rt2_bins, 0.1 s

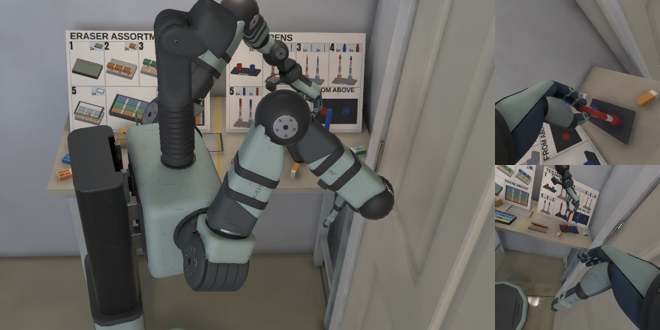R 373 -74 230, -34 24 -91, 65 76 -4, 81, tips 13 -10 103, 18 89 104, 3 89 105, -11 90 102. L 492 364 149, 4 -2 -100, -88 48 -4, 10, tips 13 -27 104, 21 -51 105, 6 -50 106, -8 -36 47. Base. Camera -111 -895 1158, 25 71 -66, 96 -29 4

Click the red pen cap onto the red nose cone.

0 128 128 128 128 128 128 0 128 128 128 128 128 128 128 128 128 128 128 128 128 128 128 128 128 128 172 128 132 128 128 125 128 128 124 127 128 129 131 128 128 128
